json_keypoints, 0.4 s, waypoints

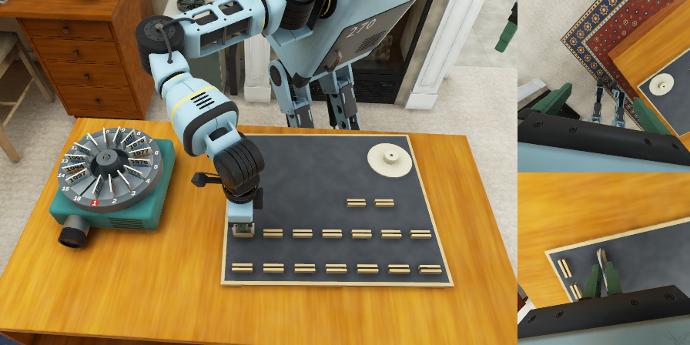R 356 -592 65, 0 0 -100, -83 56 0, 11. L 407 145 284, 0 0 -100, 0 -100 0, 110. Base. Camera 736 -804 818, -50 34 -80, 56 83 0
{"right": {"points": [355.6, -591.7, 184.5, 368.3, -600.6, 64.5, 342.9, -583.4, 64.5]}, "left": {"points": [407.2, 145.2, 404.0, 407.3, 80.1, 284.0, 407.1, 210.1, 283.9]}, "base": [0.0, 0.0, 0.000]}

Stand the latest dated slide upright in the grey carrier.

{"right": {"points": [356.1, -591.8, 179.1, 368.8, -600.8, 59.2, 343.5, -583.5, 59.1]}, "left": {"points": [407.3, 145.2, 404.0, 407.4, 80.1, 284.0, 407.2, 210.1, 283.9]}, "base": [-0.1, -0.1, 0.000]}
